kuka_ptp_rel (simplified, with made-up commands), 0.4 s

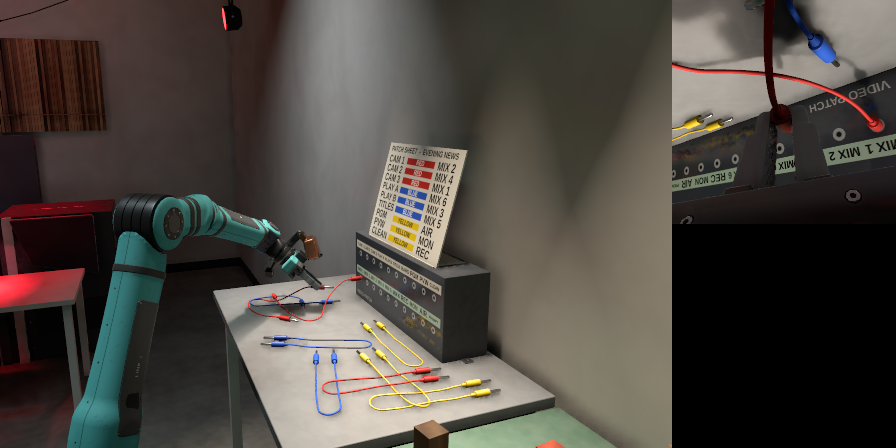R joints -63 19 91 -50 66 95, 572 651 81, 71 -16 -69, 21 98 -1, 14. Camera 390 -941 604, 15 97 -20, 99 -15 -1

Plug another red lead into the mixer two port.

PTP_REL {A1 5.56, A2 0.52, A3 -0.59, A4 2.72, A5 -14.63, A6 -15.94}
GRIP(0.1)
